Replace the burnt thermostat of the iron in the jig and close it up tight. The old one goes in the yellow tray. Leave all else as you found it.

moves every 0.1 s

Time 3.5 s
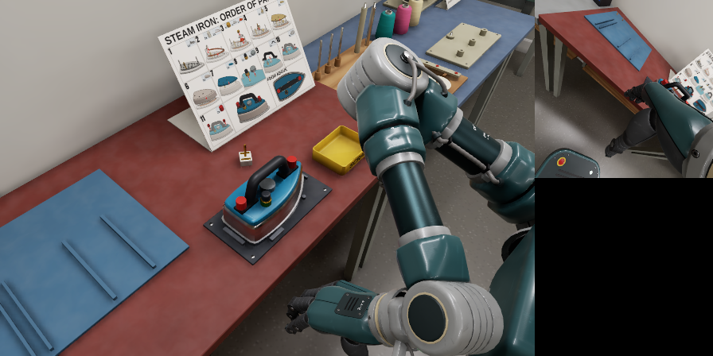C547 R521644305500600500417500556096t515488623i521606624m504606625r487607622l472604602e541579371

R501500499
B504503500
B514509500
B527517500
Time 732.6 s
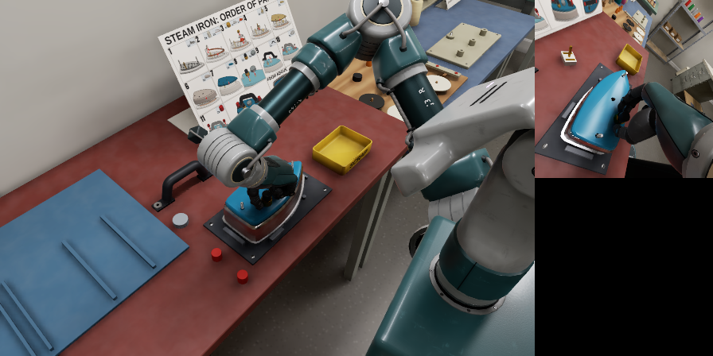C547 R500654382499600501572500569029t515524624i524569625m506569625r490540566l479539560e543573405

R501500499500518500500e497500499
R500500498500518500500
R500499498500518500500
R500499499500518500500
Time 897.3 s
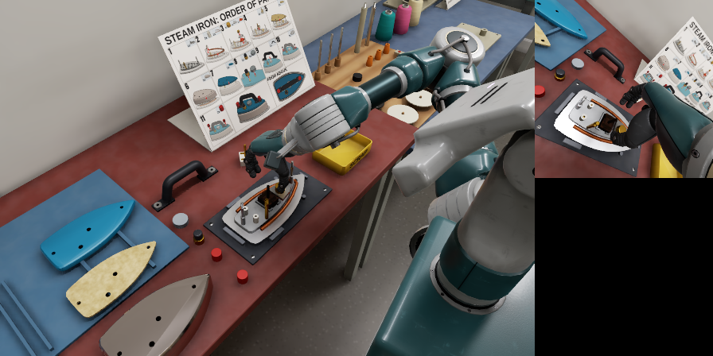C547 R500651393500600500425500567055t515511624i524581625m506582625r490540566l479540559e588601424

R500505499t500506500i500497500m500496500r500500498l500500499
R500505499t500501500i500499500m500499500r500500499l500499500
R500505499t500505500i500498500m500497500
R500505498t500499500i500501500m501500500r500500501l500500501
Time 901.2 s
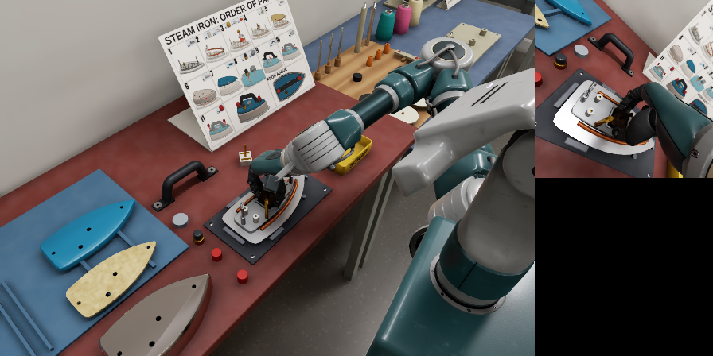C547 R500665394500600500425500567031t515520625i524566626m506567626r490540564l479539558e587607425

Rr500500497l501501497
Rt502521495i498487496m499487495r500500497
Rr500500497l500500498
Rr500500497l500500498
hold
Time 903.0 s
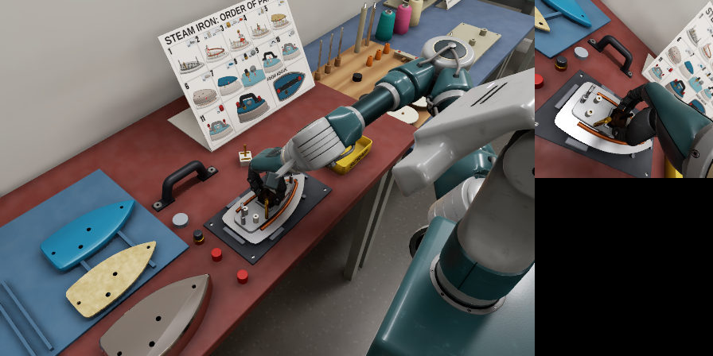C547 R500663394500600500425500567031t515520625i523565625m506565625r490543556l478542551e587606425

R500498499
R500497499
R500497499
R500497499
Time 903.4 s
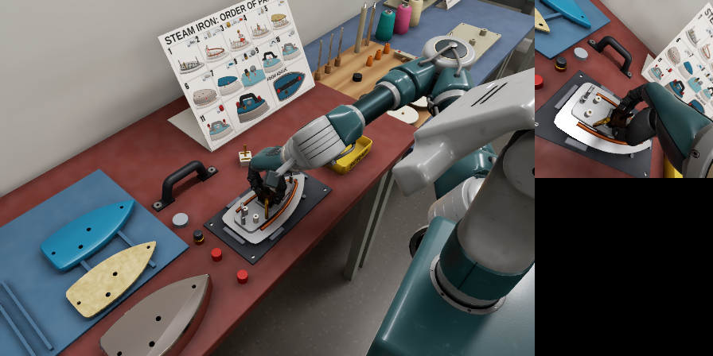C547 R500662394500600500425500567031t515520625i523565625m506565625r490543556l478542551e587606425

R500497499
hold
hold
R500494499
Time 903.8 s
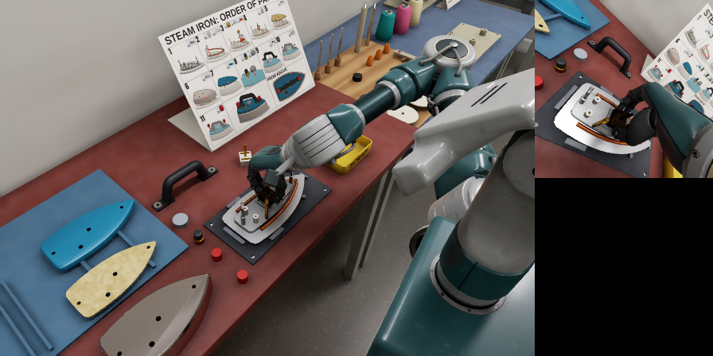C547 R500662394500600500425500567031t515520625i523565625m506565625r490543556l478542551e587605425

R500489499
R500482499
R500476499
R500469499e506488497
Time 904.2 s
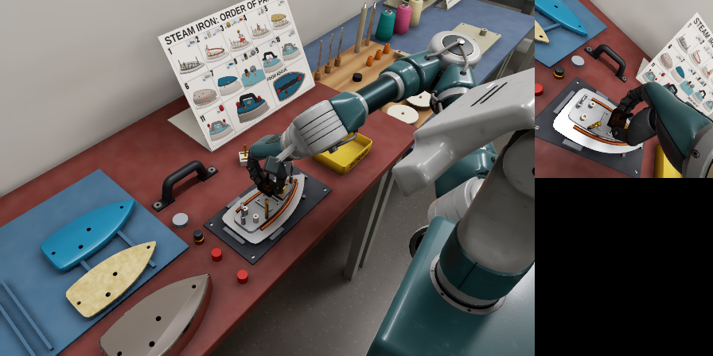C547 R500653394500600500426500567031t515520625i523565625m506565625r490543556l478542551e588603424

R503467501500501500500
R511472508500504500500
R519481515500508500500
R524491521500510500500
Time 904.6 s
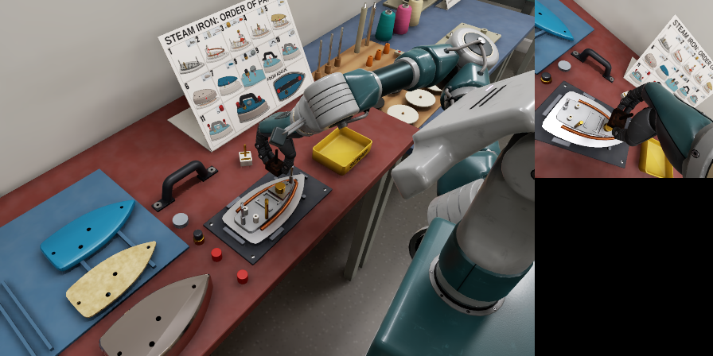C547 R506643399500600500431500573031t515520625i523565625m506565625r490543556l478542551e594601422

R525497524500511500500
R525501524500512500500
R524502523500512500500
R524502523500512499500
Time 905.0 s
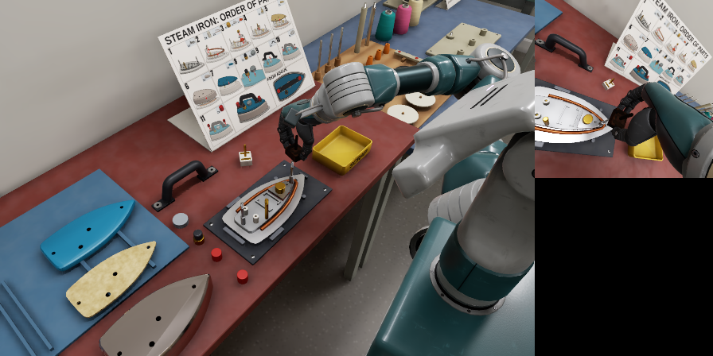C547 R516643410499600499445500583031t515520625i523565625m506565625r490543556l478542551e606607420

R525501524501512499500
R525501524501511500500
R525501524500511500500
R525501525500512499500
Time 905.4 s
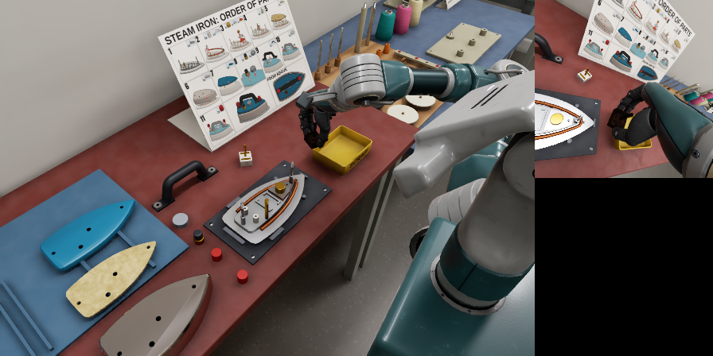C547 R527644421500600499460501592030t515520625i523565625m506565625r490543556l478542551e616614417

R525500525501512500500
R525500524501512500500
R526502523500512500500
R525505523500512499500t501522495m500490496
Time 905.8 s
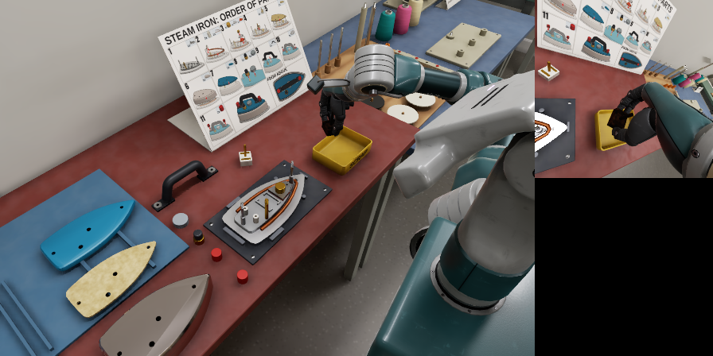C547 R538645432499600499477501597030t515520625i523565625m506565625r490543556l478542551e623619412

R524509521500511499500
R520517517501510500500
R516525512501508500500
R510531507501506500500e511511490
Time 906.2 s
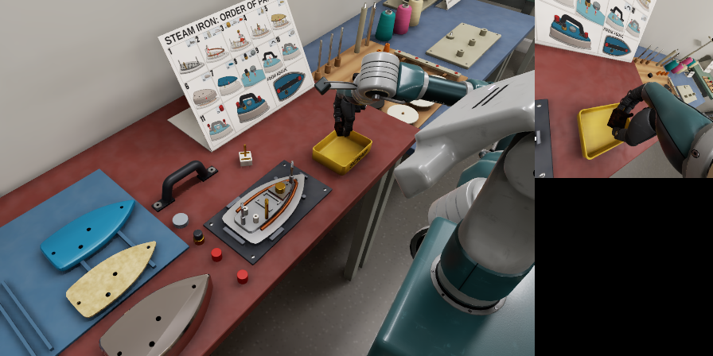C547 R547654440500600500491500600030t515520625i524565625m507565625r490543556l478542551e629623408

R505534504500504500500
R502531501
R502527499
R500519499
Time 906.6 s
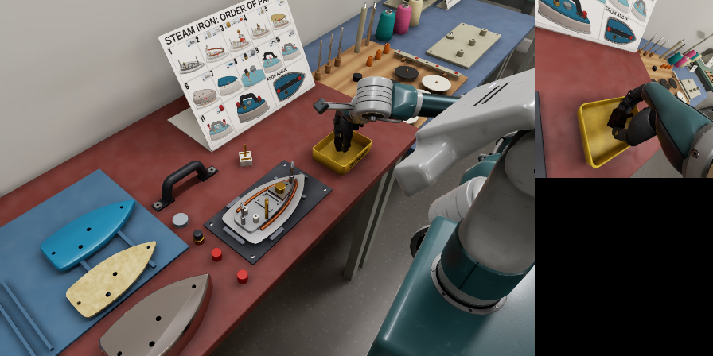C547 R548667441500600499493501600030t515520625i524565625m507565625r490543556l478542551e632625406

R500513499
R500506499
hold
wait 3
R499499499
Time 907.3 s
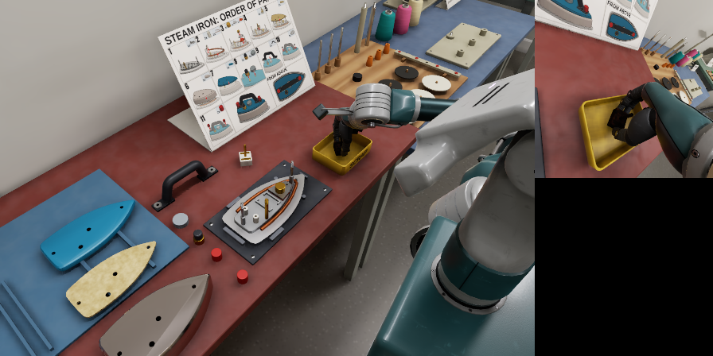C547 R548669441500600499493501600030t515520625i524565625m507565625r490543556l478542551e632625405

hold
hold
R500499499
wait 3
R500500499
R500501499
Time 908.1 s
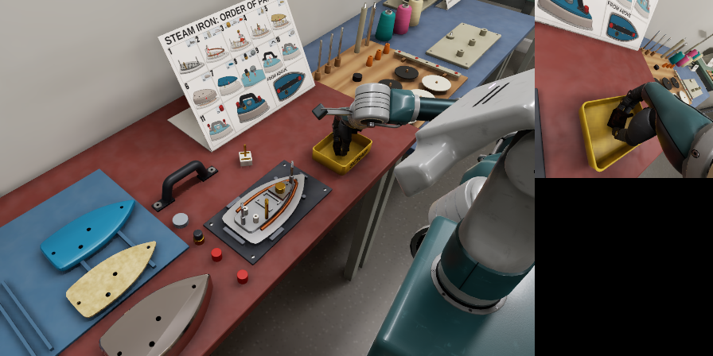C547 R547669441500600499493501600030t515520625i524565625m507565625r490543556l478542551e632625405

R500502499t503522495i499489497m499489496
R500502499
R500502499
R500502499
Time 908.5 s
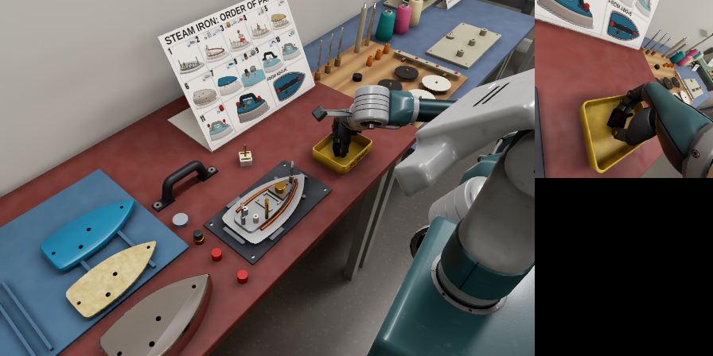C547 R547671441500600499493501600030t516520625i524565626m507565625r490543556l478542551e632625405

hold
R500501498
R500502498
R500499499
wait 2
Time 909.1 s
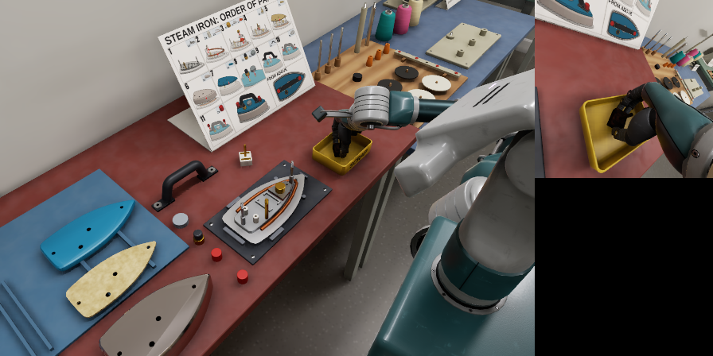C547 R547671441500600499493501600030t516519625i524565626m507565625r490543556l478542551e632625405

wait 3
Rt501519496i499491498m499491497
Rt500508499i499496499m500496499
Rt500499500i500501500m501500500
Rt500499500m500501500
Rt500499500i500502500m500502500
Rt500499500i500502500m500502500
Rt500496500i500505500m500505500
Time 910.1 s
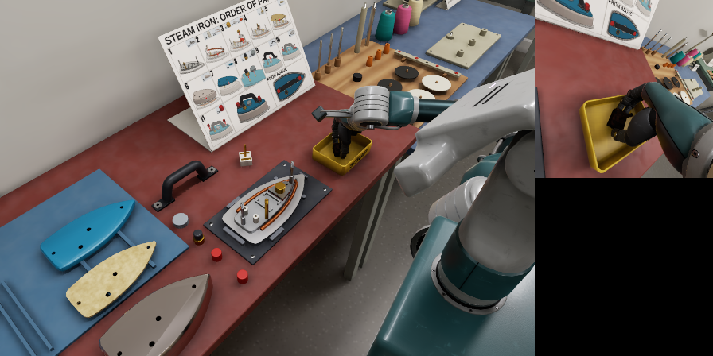C547 R547671441500600499493501600036t516517625i524567626m507568626r490543556l478542551e632625405

Rt500492500i500512500m500512500r500499502l500499501
Rt500495500r500498506l501498505
Rt500499499r500498505l500499504
Rt500503499r500497504l501499506
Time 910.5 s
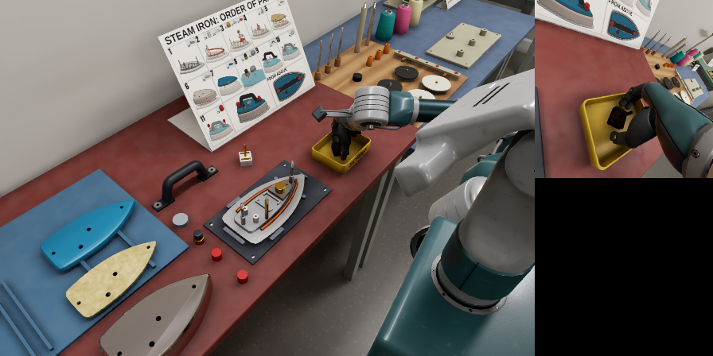C547 R547671441500600499493501600053t515511625i524579626m507579626r490541560l478540555e632625405

Rr500498503
Ri499501499m499500499r500499503l501499503
hold
Rr500500502l500500501
Rr500501501
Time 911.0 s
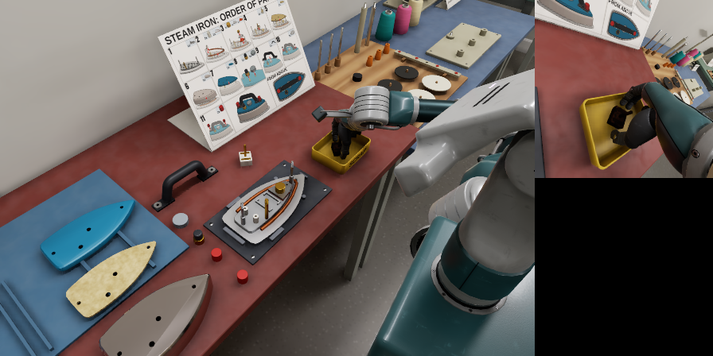C547 R547671441500600499493501600051t516514624i523579625m506579625r491540565l479539559e632625405

Rr500501501
Rr500501501
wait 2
R500496499i501500501
R500491499
R500483499
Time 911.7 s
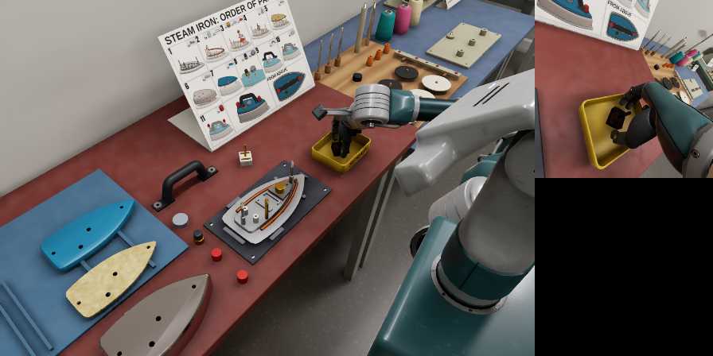C547 R547669441500600500493500600051t516514624i524580626m506579625r491540566l479539560e632625405

R499476499501500500500
R499470499
R498467499
R491469497
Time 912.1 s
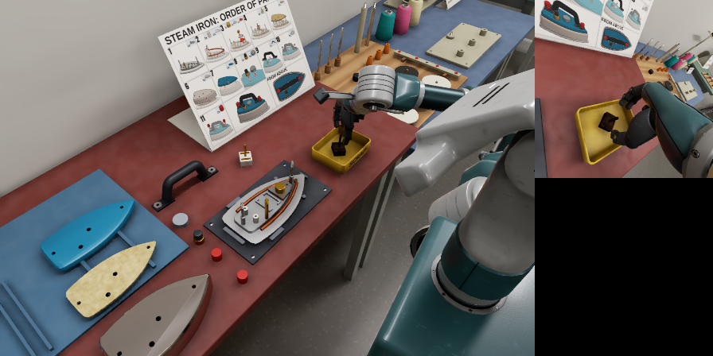C547 R547657441500600500493499600051t516514624i524579626m506579625r491540566l479539560e630623407

R483474496500499500500
R474483495
R468492494500499500500
R465498494500499500500
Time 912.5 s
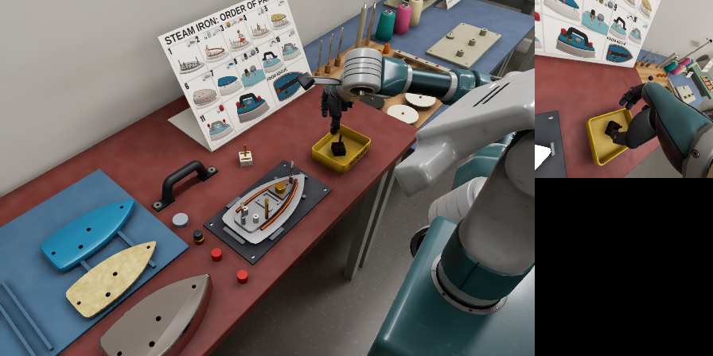C547 R536649440500600500492500600051t516514624i524579626m506579625r491540566l479539560e620617414

R466500495500498500500
R466500494
R466500493500499500500e470484512
R466500494500499500500
